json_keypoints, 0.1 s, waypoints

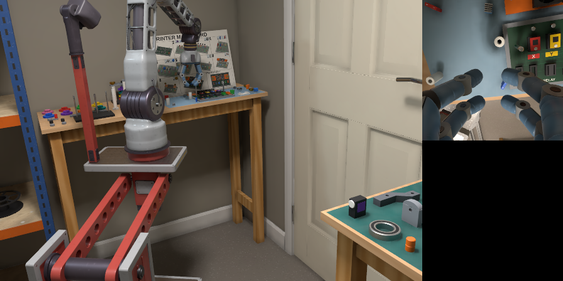R 732 -91 938, 2 8 -100, 45 -89 -6, 21, tips 18 -19 146, 18 18 147, -18 18 146, -18 -18 147. Base. Camera -1076 -506 1272, 93 17 -32, 16 -98 -6
{"arm": {"points": [730.0, -101.1, 1057.4, 723.1, -73.3, 939.0, 741.7, -109.7, 936.5], "thumb": [18.4, -18.6, 146.3], "index": [18.4, 18.4, 146.7], "middle": [-18.4, 17.6, 146.5], "ring": [-18.4, -17.6, 146.8]}, "base": [0.0, 0.0, 0.000]}

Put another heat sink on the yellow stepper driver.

{"arm": {"points": [683.4, -56.1, 1057.5, 665.6, -37.2, 938.8, 681.0, -73.3, 937.2], "thumb": [18.4, -17.6, 146.3], "index": [18.4, 17.6, 146.7], "middle": [-18.4, 17.8, 146.3], "ring": [-18.4, -17.8, 146.5]}}
